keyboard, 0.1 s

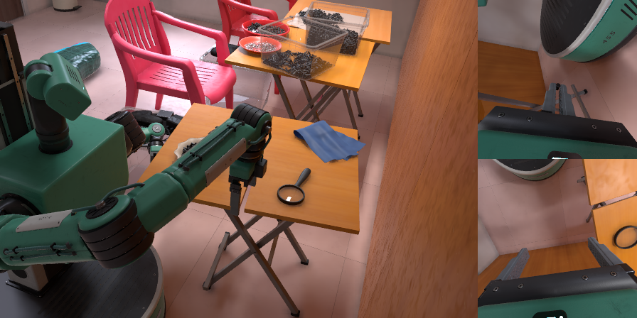R 55 680 794, 0 100 0, 36 0 93, 110. L -257 1057 1306, 14 46 -88, -15 89 44, 7. Camera 1453, 4 58 81, 100 -6 0

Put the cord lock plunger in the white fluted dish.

R> r2 L> r2 x7
